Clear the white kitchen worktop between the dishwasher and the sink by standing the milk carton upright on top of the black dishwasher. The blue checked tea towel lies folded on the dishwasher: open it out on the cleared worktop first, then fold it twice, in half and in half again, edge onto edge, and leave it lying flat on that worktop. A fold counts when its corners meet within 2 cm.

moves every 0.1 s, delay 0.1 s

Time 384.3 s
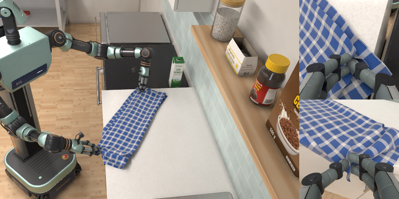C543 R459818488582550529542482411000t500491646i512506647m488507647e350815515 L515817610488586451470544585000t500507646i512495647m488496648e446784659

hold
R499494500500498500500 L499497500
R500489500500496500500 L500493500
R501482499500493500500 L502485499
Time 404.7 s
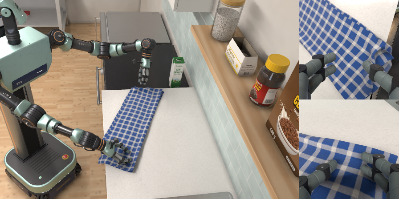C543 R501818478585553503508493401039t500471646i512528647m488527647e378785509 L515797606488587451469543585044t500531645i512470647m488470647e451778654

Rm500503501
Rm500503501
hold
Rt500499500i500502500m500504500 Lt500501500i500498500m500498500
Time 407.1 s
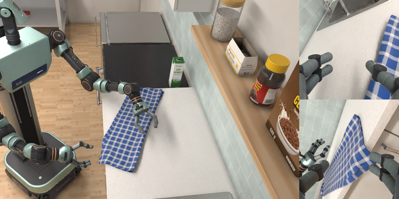C543 R452809469594525524486590459068t500457646i512542647m488542647e337816501 L526800509545547424414546478056t500537645i512464647m488464647e438796598

R485524498522506499500 L478503447487491510500
R489524499519505499500 L476505449488492510500
R493519500514504499500 L477504456490493508500
R496513501509503499500 L479504462491495507500
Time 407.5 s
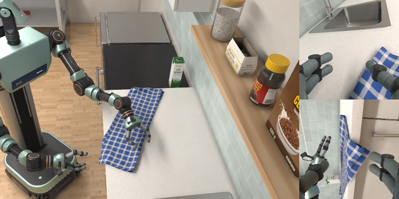C543 R446819468596516523486599491069t500456646i512542647m488542647e327819503 L516802486548540422412526459056t500537645i512464647m488464647e429794583

R498506501505501500500 L483503472493496506500
R499502501501500500500 L489501483496497504500
L494500492498499502500
hold
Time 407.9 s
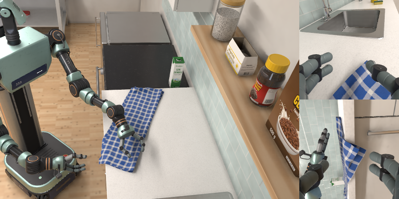C543 R445822468597514522486599497069t500456646i512542647m488542647e326820504 L510803474550537422413515453056t500537645i512464647m488464647e425791576

L499499501
hold
L499499501
hold
R500498501
R501498502 L500499503
hold
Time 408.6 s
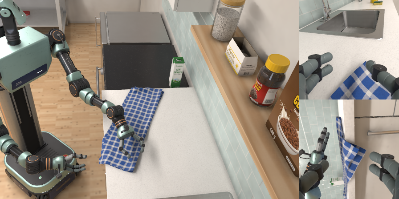C543 R445822468597514522486599497069t500456646i512542647m488542647e326820504 L510803474549537421413515453056t500537645i512464647m488464647e424791575

L500499502
hold
hold
R502502502501500498500t500497500i500503500m500503500
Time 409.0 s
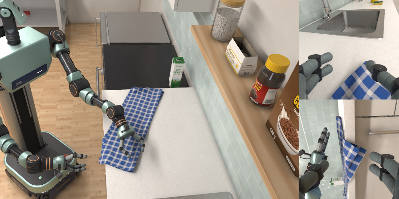C543 R446822468597514522486599497069t500456646i512542647m488542647e326820504 L510803474549537421413515453056t500537645i512464647m488464647e425791576

R506505504501500495500t500496500i500504500m500504500 L499499502
R511509507502500491500t500496500i500504500m500504500
R514513509503500487500t500496500i500504500m500504500
R516514509503500486500
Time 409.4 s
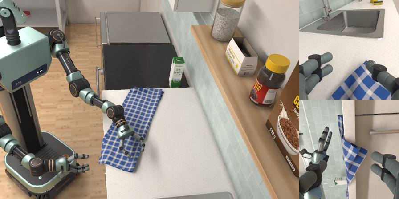C543 R449825470597503522497600500076t500453646i512546647m488546647e329820506 L510803474549537421413515453056t500537645i512464647m488464647e425791576

R518514509503500487500
R518511509502501489500
R516506508501501493500
R516502506501500497500
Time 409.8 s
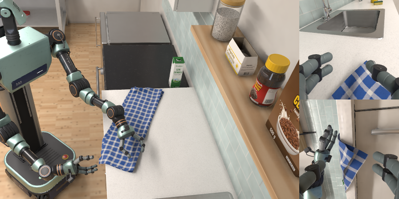C543 R457830474596485521515599504080t500451646i512548647m488548647e339818508 L510803474549537421413515453056t500537645i512464647m488464647e425791576

R516499505
R514499504
R512499503499500500500
R509499503
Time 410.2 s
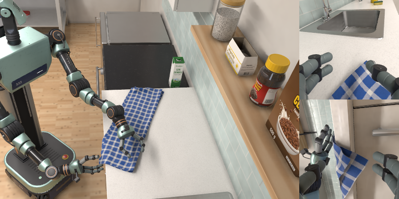C543 R464831475596483522517599504080t500451646i512548647m488548647e346814507 L510803474549537421413515453056t500537645i512464647m488464647e425791576

R506498502t500505500i500496500m500496500
R502497501t500506500i500495500m500495500
R500495501i500495500
R499495501500500501500i500495500m500495500
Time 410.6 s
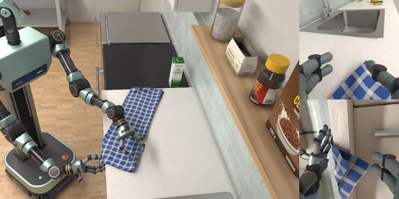C543 R467830476596483522517599504072t500455646i512544647m488545647e349812506 L510803474549537421413515453056t500537645i512464647m488464647e425791576

R499495501t500502500i500495500m500495500
R499495501500500501500t500504500i500495500m500495500
R499495501t500504500i500495500m500495500
R498495501500500501500t500505500i500495500m500495500
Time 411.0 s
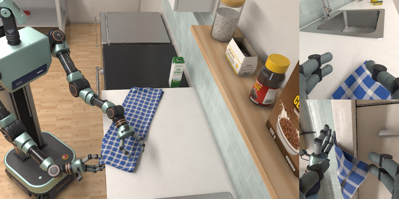C543 R467829476596484522515599504064t500458646i512539647m488539647e348813507 L510803474549537421413515453056t500537645i512464647m488464647e425791576

R498495501499500502500t500505500i500495500m500495500
R498494500t500505500i500495500m500495500
R497494500500500501500t500505500i500495500m500495500
R497495501500500502500t500505500i500495500m500495500
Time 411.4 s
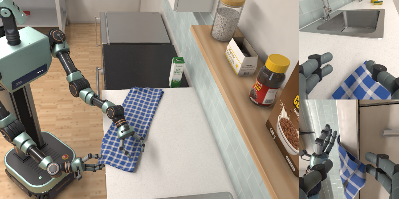C543 R466827476597486522513599503053t500464646i512534647m488534647e347814508 L510803474549537421413515453056t500537645i512464647m488464647e425791576

R497495501499500502500t500505500i500495500m500495500
R498494500499500502500t500505500i500495500m500495500
R498494500t500505500i500495500m500495500
R497495501500500502500t500506500i500495500m500495500
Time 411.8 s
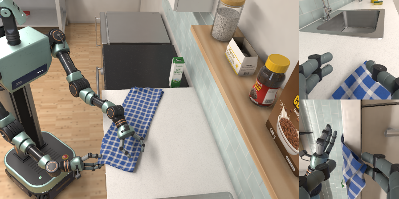C543 R465825475597490522510599502041t500470646i512528647m488528647e345815508 L510803474549537421413515453056t500537645i512464647m488464647e425791576

R496495501499500502500t500506500i500495500m500495500
R497495501499500502500t500506500i500495500m500495500
R497495501500500502500t500506500i500495500m500495500
R497496500500500502500t500506500i500495500m500495500
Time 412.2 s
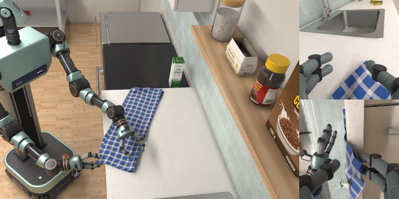C543 R464824475597493522507600502028t500477646i512522647m488523647e344816509 L510803474549537421413515453056t500537645i512464647m488464647e425791576

R497496500499500502500t500506500i500495500m500495500
R497496501499500503500t500506500i500495500m500495500
R497497501t500506500i500495500m500495500
R498497501499500502500t500506500i500495500m500495500
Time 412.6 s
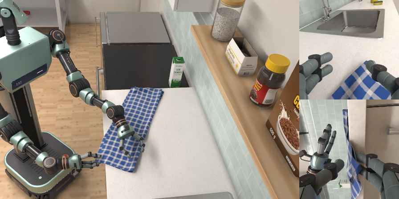C543 R463823475598497522503600501016t500484646i512517647m488517647e342817510 L510803474549537421413515453056t500537645i512464647m488464647e425791576

R498498501499500502500t500506500i500495500m500494500
R498499501500500502500t500506500i500495500m500494500
Rt500506500i500495500m500494500
R499499500499500501500t500506500i500495500m500494500
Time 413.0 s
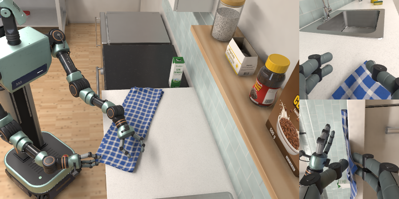C543 R463823475598500522500600501003t500491646i512511647m488511647e341817510 L510803474549537421413515453056t500537645i512464647m488464647e425791576

R499500500499500502500t500506500i500494500m500494500
Rt500507499i500493499m500493499
R499499501t500503499i500492499m500491499
Ri500491498m500495498
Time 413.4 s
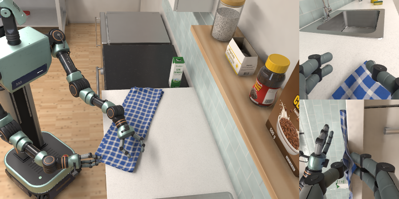C543 R463823475598502522498600500000t500493648i512509648m488509649e341817510 L510803474549537421413515453056t500537645i512464647m488464647e425791576

Rt500509496i500493497m500492497
R499499501t500517492i500489494m500488494
Rt500523488i500485492m500484492
Rt500524488i500484492m500483492
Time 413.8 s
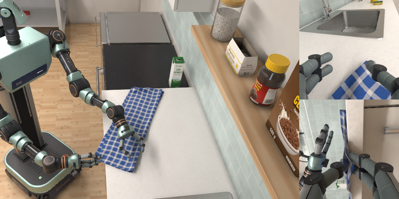C543 R463823475598502522498600500000t500493647i512507648m488507648e341817510 L510803474549537421413515453056t500537645i512464647m488464647e425791576

Rm500483492
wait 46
R499500500m500484492
R498500499500500499500t500517491i500488494m500487494
R497501499t500503496i500499497m500498497
R496502499500500499500t500500498i500499499m500499499
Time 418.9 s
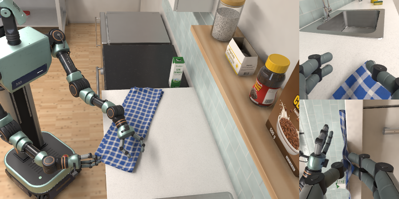C543 R462823475598501522499600500000t500493647i512507647m488507648e341817509 L510803474549537421413515453056t500537645i512464647m488464647e425791576

R494503500t500490499i500509500m500509499
R492503500t500495499i500504500m500504499
R491503500t500488499i500512500m500512499
R491503499t500497500i500503500m500504500
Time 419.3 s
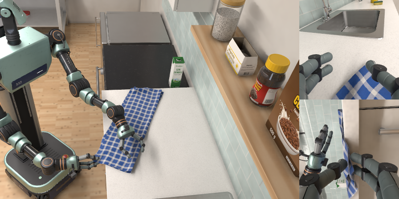C543 R460825474598500522500600500007t500487646i512512647m488511646e339818509 L510803474549537421413515453056t500537645i512464647m488464647e425791576

R490503499t500490500i500510500m500510500
R490503500t500496500i500504500m500504500
R490503500t500491500i500509500m500509500
R491503499t500497500i500504500m500504500
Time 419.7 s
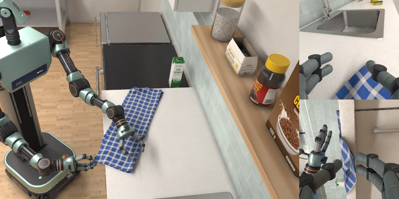C543 R456827474598500522500600500024t500479645i512520647m488520646e336819509 L510803474549537421413515453056t500537645i512464647m488464647e425791576

R493502500t500492500i500508500m500508500
R494501500t500496500i500504500m500504500
R496500500t500494500i500507500m500507500
R498500501t500496500
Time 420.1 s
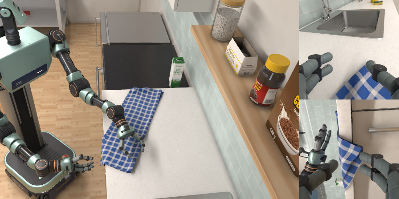C543 R453828473598500522500600500038t500472645i512527647m488527646e333820509 L510803474549537421413515453056t500537645i512464647m488464647e425791576

R499500501m500503500
hold
hold
hold
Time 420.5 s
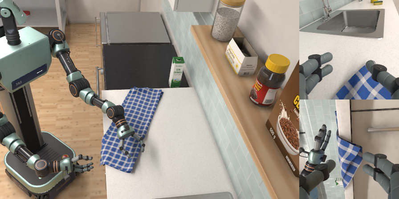C543 R453829473598500522500600500046t500468645i512531647m488531646e333820509 L510803474549537421413515453056t500537645i512464647m488464647e425791576

hold
hold
hold
hold
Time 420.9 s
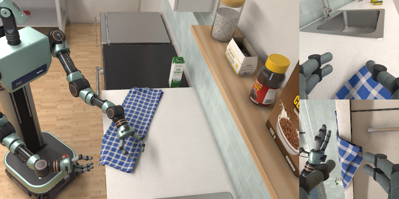C543 R453829473598500522500600500046t500468645i512531647m488531646e333820509 L510803474549537421413515453056t500537645i512464647m488464647e425791576

hold
hold
R502500502501500497500t500498500i500502500m500502500
R505502502502500494500t500497500i500503500m500503500
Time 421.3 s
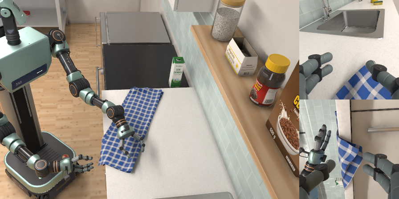C543 R453829473598500522500600500046t500468645i512531647m488531646e333820509 L510803474549537421413515453056t500537645i512464647m488464647e425791576

R508504503502500491500
R511505503502500489500
R513503503502500492500
R513500503501500495500
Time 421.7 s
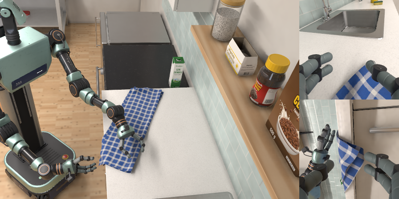C543 R456831474597487522512599503051t500465645i512534647m488533646e338818508 L510803474549537421413515453056t500537645i512464647m488464647e425791576

R512499504
R511498503
R508498502
R506498502t500504500i500496500m500496500
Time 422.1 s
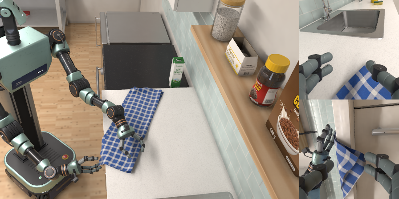C543 R462831475596483522517598504051t500465645i512534647m488533646e345815507 L510803474549537421413515453056t500537645i512464647m488464647e425791576

R502497501t500505500i500495500
R499494501500500501500t500505500i500495500m500495500
R498494501t500505500i500495500m500496500
R498494501500500501500t500505500i500495500m500495500
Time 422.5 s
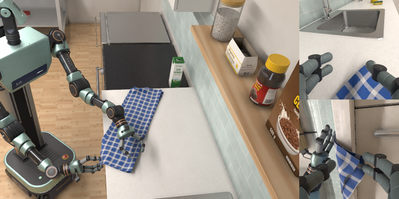C543 R464830475596483522516599504043t500469645i512530647m488530646e346814507 L510803474549537421413515453056t500537645i512464647m488464647e425791576

R498494500499500502500t500505500i500495500m500496500
R497494500499500502500t500505500i500495500m500496500
R497493501500500502500t500505500i500495500m500496500
R497493501500500502500t500505500i500495500m500496500
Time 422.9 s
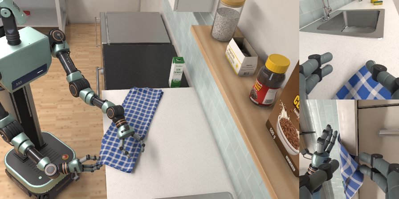C543 R463828475597486522514599503033t500475645i512524647m488525646e344815508 L510803474549537421413515453056t500537645i512464647m488464647e425791576

R497494501499500503500t500505500i500495500m500496500
R498494500499500503500t500505500i500495500m500496500
R498493500499500503500t500505500i500495500m500496500
R497493501499500503500t500505500i500495500m500496500
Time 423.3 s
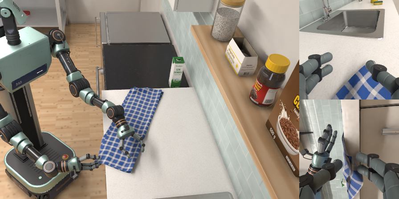C543 R462826475597490522510600502021t500481645i512519647m488521646e342817509 L510803474549537421413515453056t500537645i512464647m488464647e425791576

R497494501499500503500t500505500i500495500m500496500
R498495501499500503500t500505500i500495500m500496500
R498495501499500503500t500505500i500495500m500496500
R498495500499500503500t500505500i500495500m500496500
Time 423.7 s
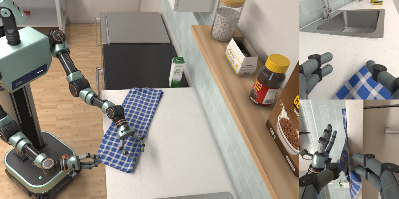C543 R462824475597495522505600501010t500487645i512513647m488516646e341817509 L510803474549537421413515453056t500537645i512464647m488464647e425791576

R499496500499500503500t500505500i500495500m500496500
R499498501500500503500t500505500i500494500m500496500
R499498501500500503500t500505500i500494499m500496500
Rt500506499i500493499m500495500
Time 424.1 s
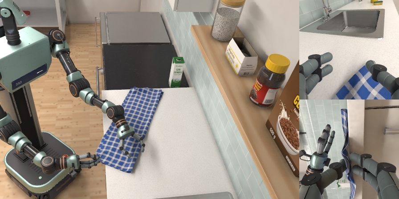C543 R461823475598500522500600500002t500492646i512509647m488512646e340818509 L510803474549537421413515453056t500537645i512464647m488464647e425791576

Rt500502499i500492499m500495500
R499499501i500497499m500494500
Ri500497498m500493499
Rm500493499
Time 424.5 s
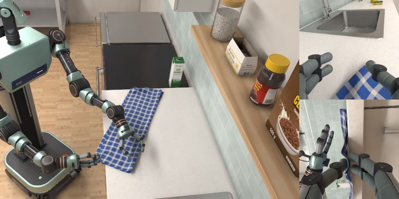C543 R461823475598502522498600500001t500491647i512507649m488510648e340818509 L510803474549537421413515453056t500537645i512464647m488464647e425791576

Rm500492499
Rt500506498i500495498m500495498
Rt500513494i500489495m500491495
Rt500519490i500485493m500487492
Rt500521489i500483492m500485492
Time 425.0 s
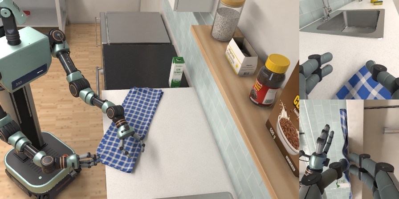C543 R461823475598502522498600500000t500491647i512507647m488507648e340818509 L510803474549537421413515453056t500537645i512464647m488464647e425791576

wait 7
R499498501t500518491i500486494m500487494
R499497501t500511494i500492496m500493496
R498497501t500499498i500503499m500503499
R496498500t500498499
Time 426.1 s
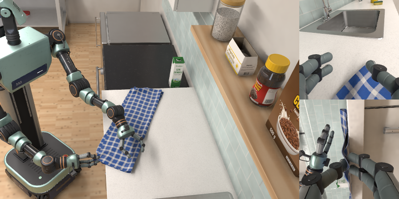C543 R461822475598502522498600500000t500491646i512506647m488506647e340818509 L510803474549537421413515453056t500537645i512464647m488464647e425791576

R494498499t500493499i500509499m500509500
R494498499t500492500m500509500
R494498499t500495500i500505500m500506500
R495497500m500501501
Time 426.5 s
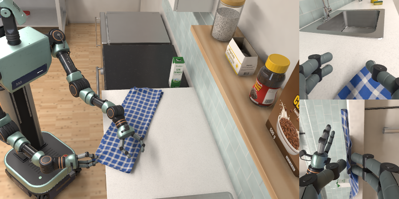C543 R459822474598502522498600500011t500485645i512513646m488513646e338818509 L510803474549537421413515453056t500537645i512464647m488464647e425791576

R497498500
Rt500501500m500499500
hold
hold
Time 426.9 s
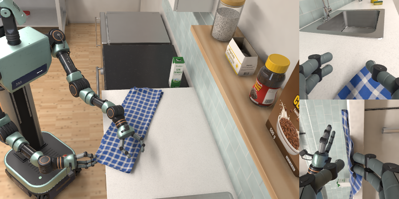C543 R458822474598502522498600500013t500484645i512515646m488514646e337819509 L510803474549537421413515453056t500537645i512464647m488464647e425791576

Rm500499500
R501500503t500504500i500496500m500496500
R502501505
R502501505t500504500m500495500
R502501504t500504500i500496500m500495500
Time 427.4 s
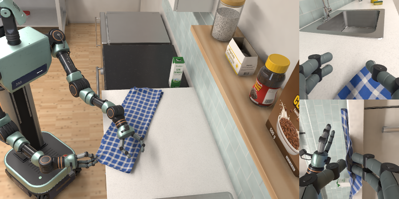C543 R459822475598502522498600500007t500488645i512512646m488511646e338819510 L510803474549537421413515453056t500537645i512464647m488464647e425791576

Rt500504500i500496500m500495500
Rt500504500m500495500
Rt500504500i500496500m500495500
Rt500504500i500496500m500495500
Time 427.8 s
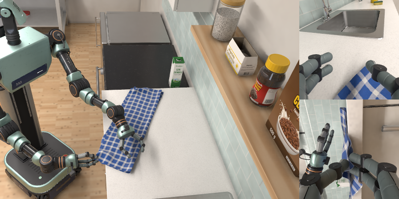C543 R459823475598502522498600500000t500492645i512508646m488506647e338819510 L510803474549537421413515453056t500537645i512464647m488464647e425791576

R501495501499500501500t500505500i500496500m500494499 L500496502
R503490502499500503500t500506500i500495500m500494499 L501493504
R506484503499500505500t500501499i500495500 L503489506
R509479504498500506500i500494499m500496498 L505486508
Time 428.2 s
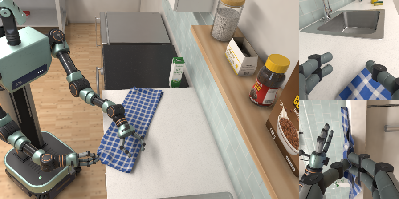C543 R460820475597505522495600499000t500493647i512506648m488506649e339818510 L511802475549537421413515453056t500537645i512464647m488464647e425791576

R511475504498500507500t500510496i500493497m500490496 L506482510
R511473504498500508500t500518492i500490494m500487493 L505482510
R511473504498500508500t500522489i500487492m500483491 L505482510
R511474504499500508500 L505482510
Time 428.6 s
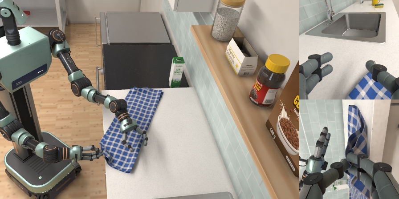C543 R465810477596516522484599496000t500493646i512505647m488505648e345816510 L514795479549537421413515453056t500537645i512464647m488464647e427791577

R512473504499500507500 L506483509
R513474503498501507500m500483492 L506486509
R514474503498501507500 L505490509
R514475503498501506500 L505492508
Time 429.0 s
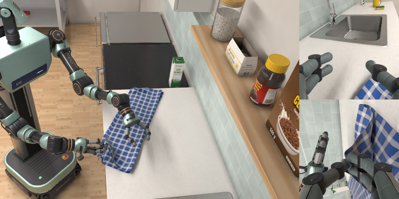C543 R471799478594527520473596494000t500494646i512504647m488504648e354811509 L517789482549537421413515453056t500537645i512464647m488464647e429789578

R514476503499501506500 L506493508
R514475503499501506500 L505493508
R513477503499501505500 L504493507
R511479503499501505500 L504493507
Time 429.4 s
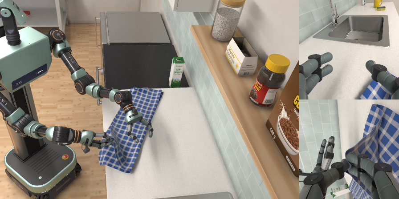C543 R478789479591536518465593493000t500494646i512504646m488504648e364803508 L519786486549537421413515453056t500537645i512464647m488464647e432789580

R509483502499501504500 L503494505
R505488501499501502500 L502496503
R501495501
hold
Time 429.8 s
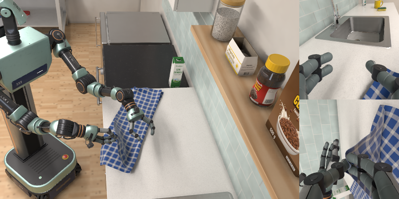C543 R482783479590541517460591493000t500494646i512504646m488504648e370797508 L521784487549537421413515453056t500537645i512464647m488464647e433788581

L498499501
hold
hold
hold
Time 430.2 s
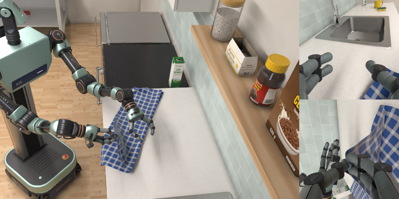C543 R482783479590541517460591493000t500494646i512504646m488504648e370797508 L521784487549537421413515453056t500537645i512464647m488464647e433788581

hold
L498498500
hold
hold
